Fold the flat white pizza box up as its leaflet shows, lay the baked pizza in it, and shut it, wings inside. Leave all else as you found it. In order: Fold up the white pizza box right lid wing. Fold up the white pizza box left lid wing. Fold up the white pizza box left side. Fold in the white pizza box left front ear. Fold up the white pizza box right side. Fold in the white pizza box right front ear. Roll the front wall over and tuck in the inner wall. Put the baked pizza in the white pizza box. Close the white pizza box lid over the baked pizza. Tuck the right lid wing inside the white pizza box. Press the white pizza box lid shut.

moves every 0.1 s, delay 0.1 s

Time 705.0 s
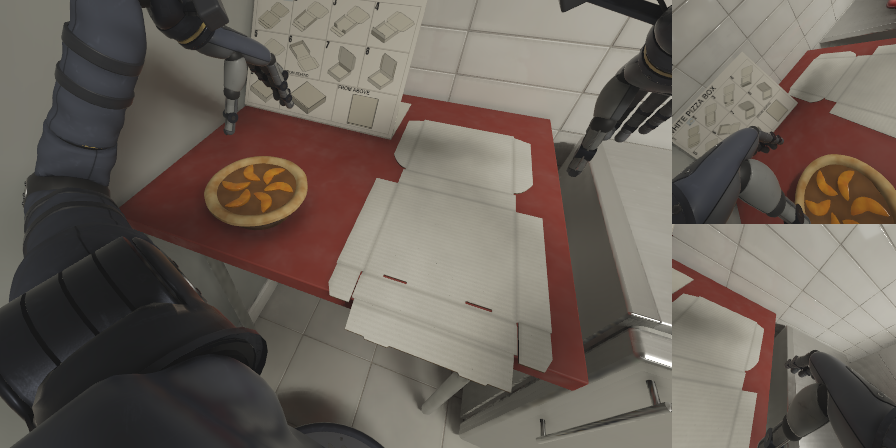C549 R584557333500600500567500574096t515488623i521606624m504606625r487607622l472604602e606534247 L470562362500600500433500426096t515512623i521394624m504394625r487393622l472396602e406574325 E542548

hold
R500499500 L500499500
R500496500e500496500 L500496500e500496500
R500492500e500492500 L500492500e500492500
R500488499e500488500 L500488499e500488500
R500485499e500485500 L500485499e500485500
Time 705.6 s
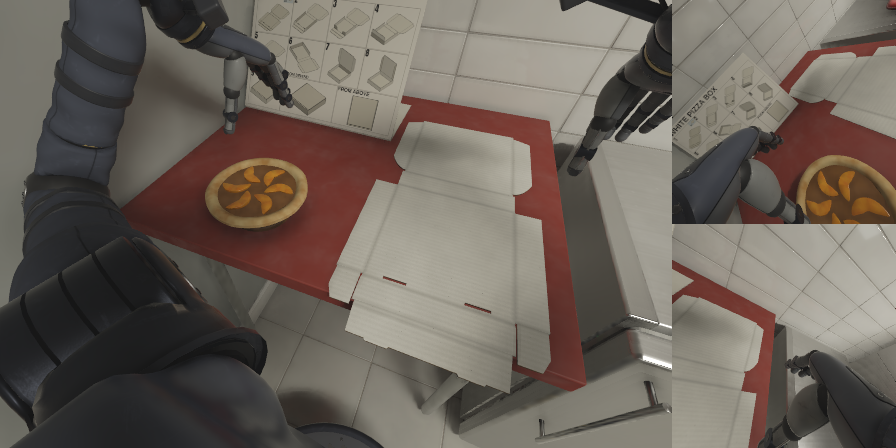C549 R584557333500600500567500574096t515488623i521606624m504606625r487607622l472604602e606533247 L470561362500600500433500426096t515512623i521394624m504394625r487393622l472396602e406573325 E542548

R500481500e500481500 L500481500e500481500
R500478500e500479500 L500478500e500478500
R500475500e499477500 L500475500e500475501
R500476499e499478500 L500475499e500476501
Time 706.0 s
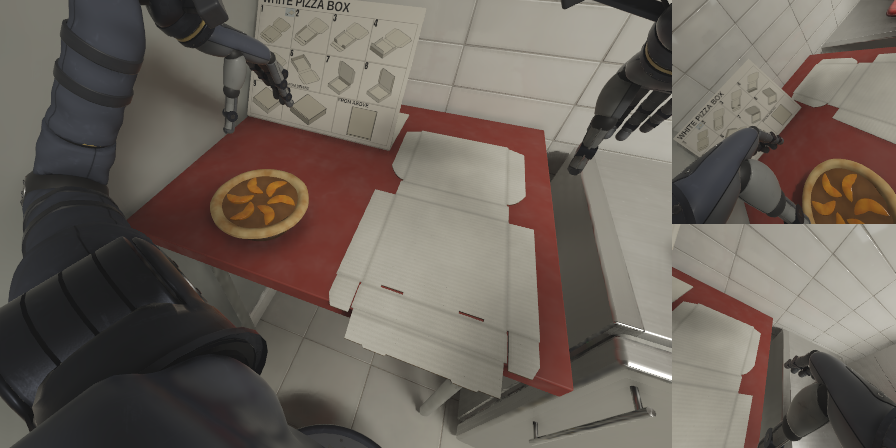C549 R584557333500600500567500574096t515488623i521606624m504606625r487607622l472604602e606532247 L470561362500600500433500426096t515512623i521394624m504394625r487393622l472396602e406572325 E542548

R500477499e500478500 L500477499e500477501
R500479500e500479500 L500479500e500479500
R500479500e500479500 L500480500e500480500
R500480500e500480500 L500480500e500480500
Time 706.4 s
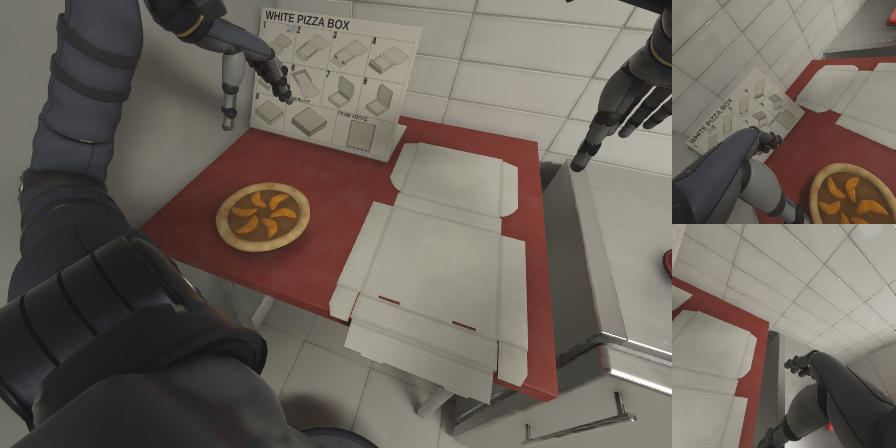C549 R584556333500600500567500574096t515488623i521606624m504606625r487607622l472604602e606532247 L470560362500600500433500426096t515512623i521394624m504394625r487393622l472396602e406571326 E542548

R500480500e500480500 L500480500e500480500
R500479500e500480500 L500479500e500479500
R500480500e500480500 L500480500e500480500
R500481499e500481500 L500481499e500481500
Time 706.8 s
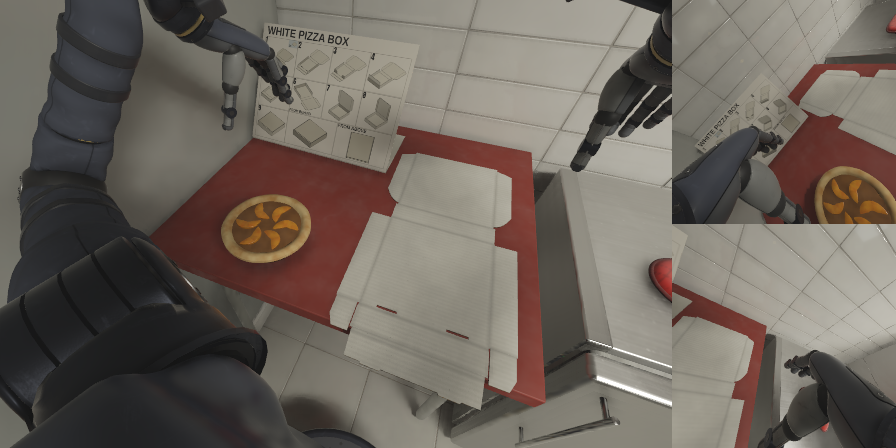C549 R584555333500600500567500574096t515488623i521606624m504606625r487607622l472604602e606533247 L470560362500600500433500426096t515512623i521394624m504394625r487393622l472396602e406572326 E542548

R500483499e501482500 L500483499e500483500
R500482500e501481500 L500482500e500482500
R500479500e500479500 L500479500e500479500
R500478500e500479500 L500478500e500479500
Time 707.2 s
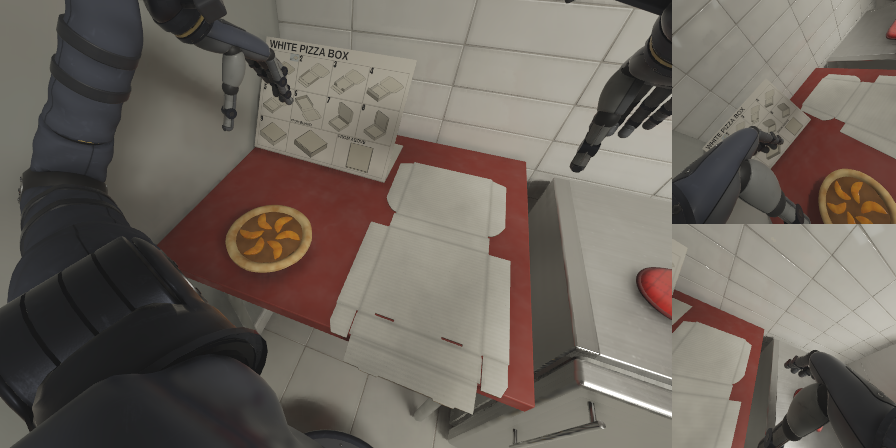C549 R584556333500600500567500574096t515488623i521606624m504606625r487607622l472604602e606532247 L470560362500600500433500426096t515512623i521394624m504394625r487393622l472396602e406571325 E542548

R500477500e500479500 L500478500e500478500
R500479500e500479500 L500479500e500479500
R500480499e500480500 L500480500e500480500
R500481499e500481500 L500480499e500481500
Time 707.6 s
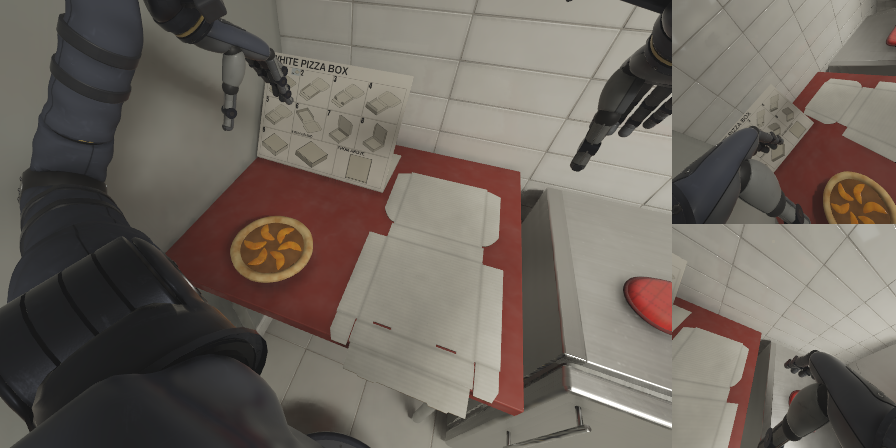C549 R584556333500600500567500574096t515488623i521606624m504606625r487607622l472604602e606532247 L470560362500600500433500426096t515512623i521394624m504394625r487393622l472396602e406571325 E542548

R500481500e500481500 L500480499e500481500
R500481500e500480500 L500481500e500481500
R500481500e500481500 L501481500e500481500
R500480500e500480500 L500480500e500480500
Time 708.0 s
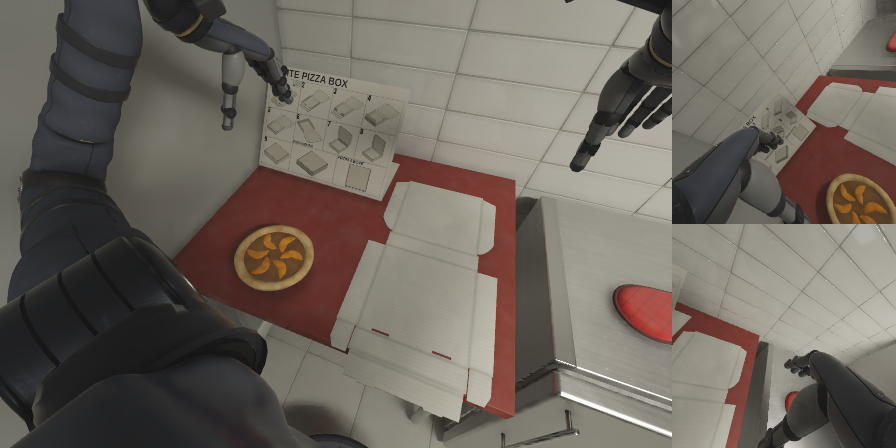C549 R584556333500600500567500574096t515488623i521606624m504606625r487607622l472604602e606532247 L470560362500600500433500426096t515512623i521394624m504394625r487393622l472396602e406571326 E542548

R500479500e500479500 L500479500e500479500
R500479499e500479500 L500479499e500480500
R500480499e500480500 L500480499e500480500
R501480500e500481500 L500481500e500481500
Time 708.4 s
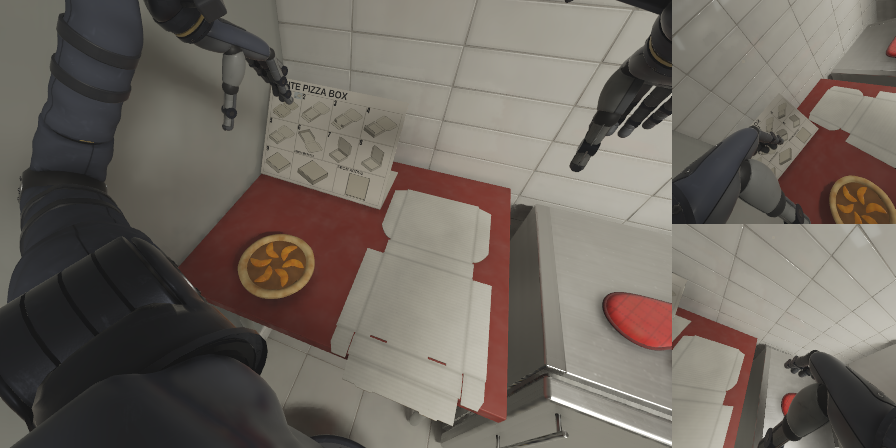C549 R584556333500600500567500574096t515488623i521606624m504606625r487607622l472604602e606533247 L470560362500600500433500426096t515512623i521394624m504394625r487393622l472396602e406572325 E542548

R501481500e500481500 L500481500e500481500
R500481500e500481500 L500481500e500481500
R500481500e500481500 L500481500e500481500
R500481499e500481500 L500481500e500482500
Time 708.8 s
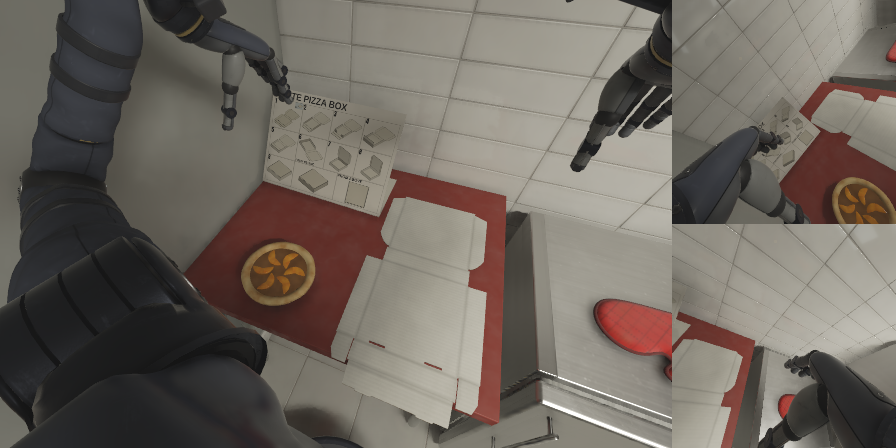C549 R584556333500600500567500574096t515488623i521606624m504606625r487607622l472604602e606531247 L470560362500600500433500426096t515512623i521394624m504394625r487393622l472396602e406571325 E542548

R500482499e500482500 L500481499e500482500
R500482500e500482500 L500482499e500482500
R500484500e501483500 L501484500e501484499
R500487500e502485500 L501488500e501488498
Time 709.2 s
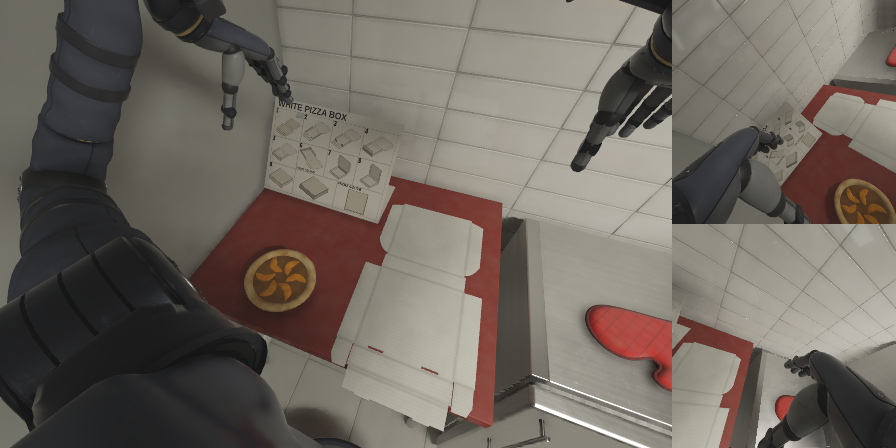C549 R584556333500600500567500574096t515488623i521606624m504606625r487607622l472604602e606532247 L470560362500600500433500426096t515512623i521394624m504394625r487393622l472396602e406571325 E542548

R500492500e501490500 L500492500
R500496500 L500495500
L500498500
hold
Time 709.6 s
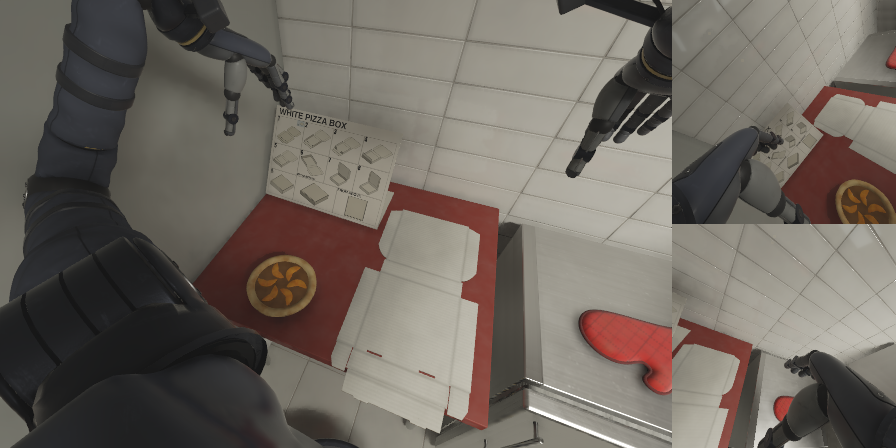C549 R584558333500600500567500574096t515488623i521606624m504606625r487607622l472604602e606534247 L470562362500600500433500426096t515512623i521394624m504394625r487393622l472396602e406574325 E542548

hold
L500499499
hold
B501500497
B503500488
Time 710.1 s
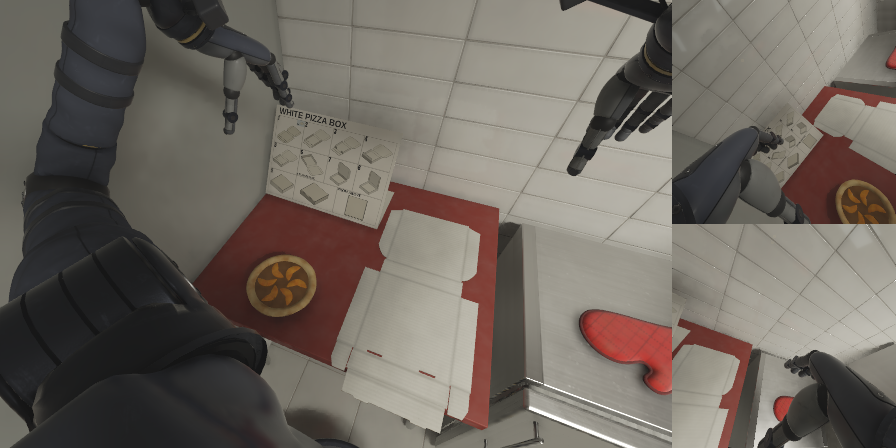C549 R584557333500600500567500574096t515488623i521606624m504606625r487607622l472604602e606534247 L470561362500600500433500426096t515512623i521394624m504394625r487393622l472396602e406574325 E542548

R501500500 B506500475
R503501499 L503500501 B509500463
R505501499 B511500453
B514499443
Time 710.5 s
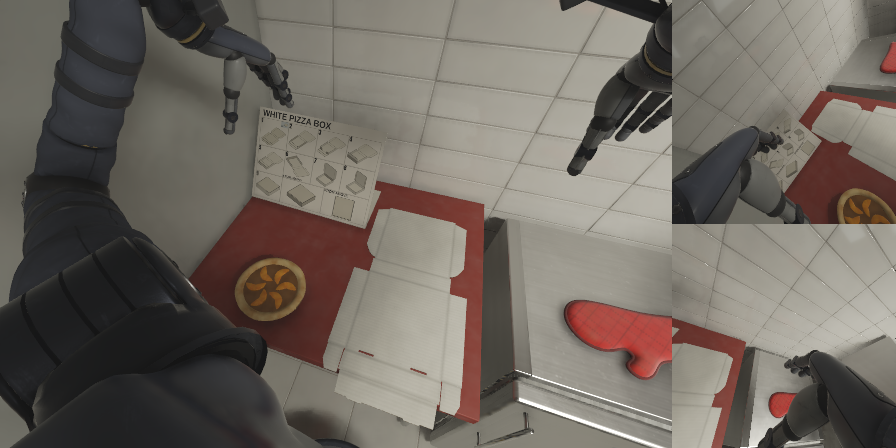C549 R585557332500600500567500574096t515488623i521606624m504606625r487607622l472604602e608534245 L470561362500600500433500426096t515512623i521394624m504394625r487393622l472396602e409574327 E542548

L503499499 B516499434
B517499429
R501500499 B518499425
B519499421
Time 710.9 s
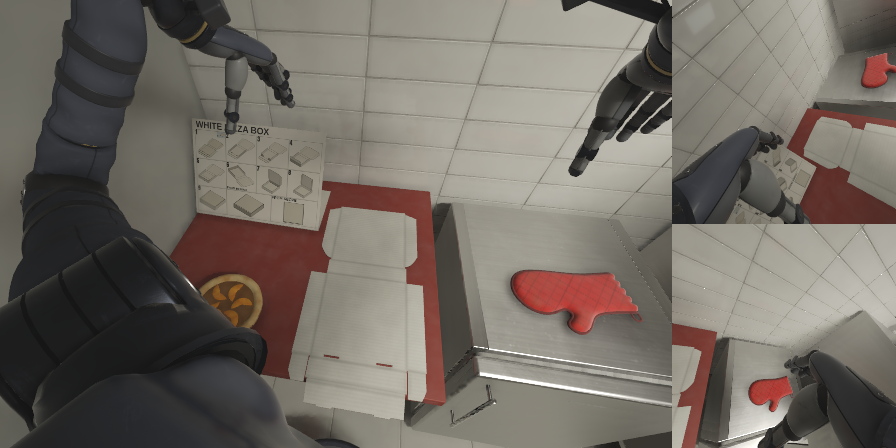C549 R585557332500600500567500574096t515488623i521606624m504606625r487607622l472604602e608534244 L470561362500600500433500426096t515512623i521394624m504394625r487393622l472396602e410573328 E542548

B520498420
R502500499 B519498422
B518499426
B517499432
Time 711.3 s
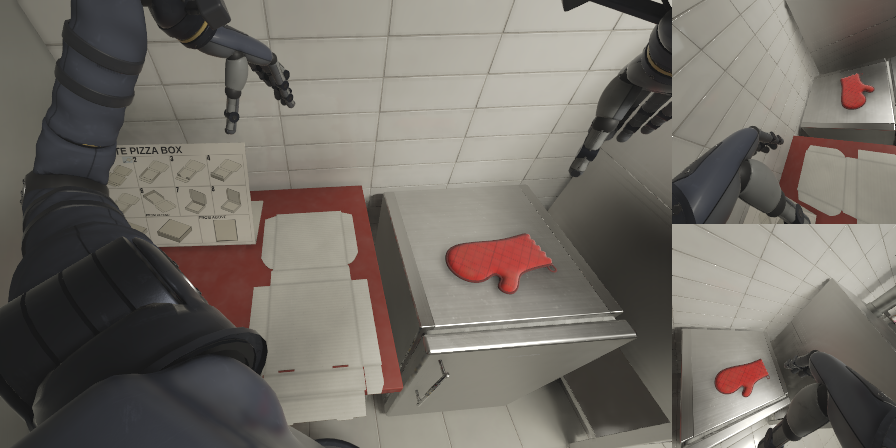C549 R585557332500600500567500574096t515488623i521606624m504606625r487607622l472604602e608534244 L470561362500600500433500426096t515512623i521394624m504394625r487393622l472396602e409573328 E542548

B515499438
B513499446
R498499499 B511499457
R498499500 B508499468
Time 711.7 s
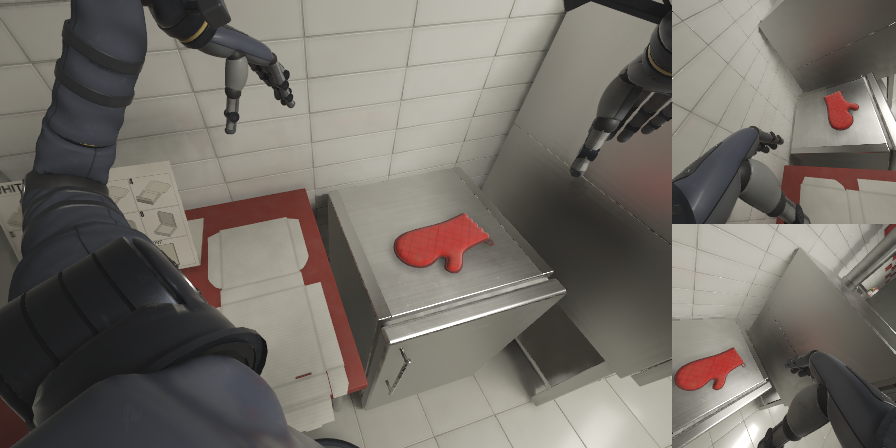C549 R585557332500600500567500574096t515488623i521606624m504606625r487607622l472604602e607534245 L470561362500600500433500426096t515512623i521394624m504394625r487393622l472396602e407573327 E542548

L498500500 B505500480
R497499500 L496500499
B500500504
B498500515
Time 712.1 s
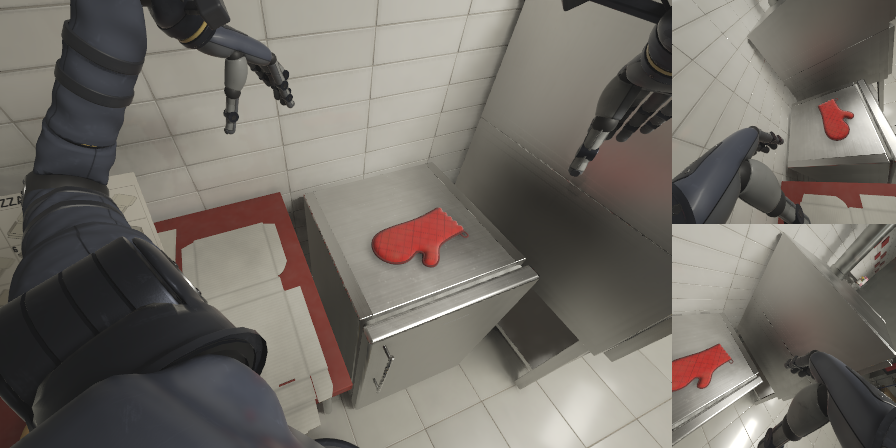C549 R584557333500600500567500574096t515488623i521606624m504606625r487607622l472604602e606534247 L470561362500600500433500426096t515512623i521394624m504394625r487393622l472396602e405574325 E542548

R498499500 B497500527
L498500500 B496500537
R498499501 B495499547
B494499555
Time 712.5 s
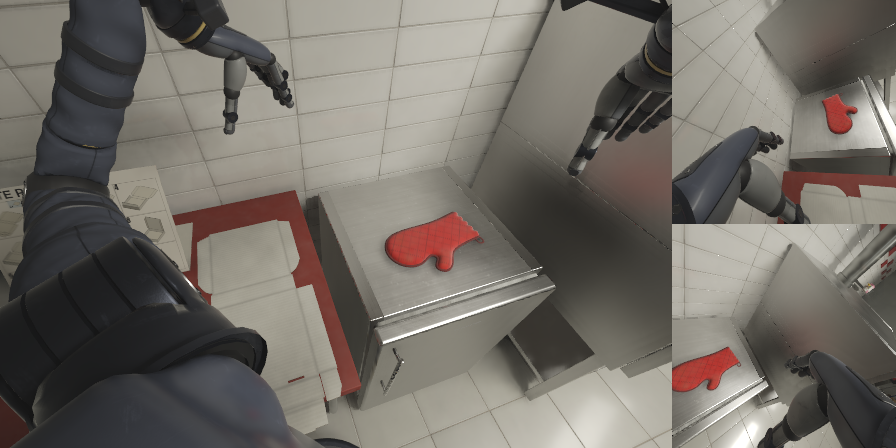C549 R584557333500600500567500574096t515488623i521606624m504606625r487607622l472604602e605533249 L470561362500600500433500426096t515512623i521394624m504394625r487393622l472396602e403574323 E542548

L498499499 B493499563
R498500499 B493499569
R498500499 B492499574
L499500499 B492499578
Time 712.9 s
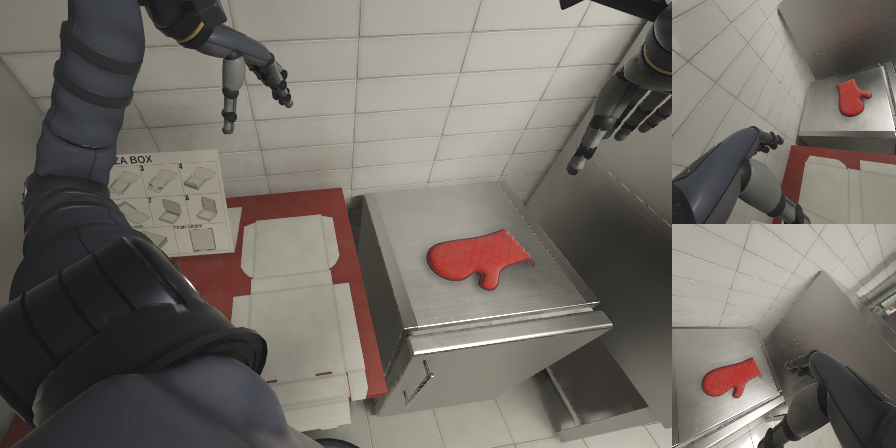C549 R584557333500600500567500574096t515488623i521606624m504606625r487607622l472604602e605533250 L470561362500600500433500426096t515512623i521394624m504394625r487393622l472396602e403574322 E542548

B491499580
B491499581
B492499580
B492499578
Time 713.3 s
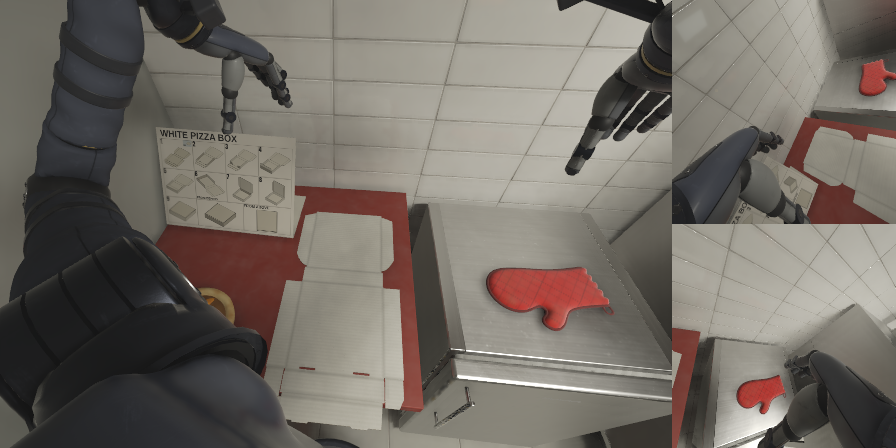C549 R584557333500600500567500574096t515488623i521606624m504606625r487607622l472604602e605533250 L469561362500600500433500426096t515512623i521394624m504394625r487393622l472396602e403574322 E542548

B492499574
B493499569
B494499563
B494499555
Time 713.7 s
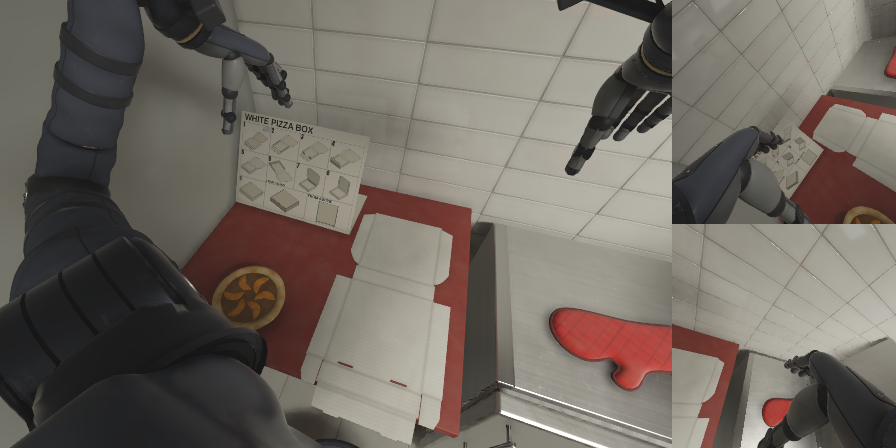C549 R584557333500600500567500574096t515488623i521606624m504606625r487607622l472604602e606533247 L469561362500600500433500426096t515512623i521394624m504394625r487393622l472396602e406574325 E542548

R502500499 B495499546
L502499499 B497499536
B498499527
L503500500 B498499517
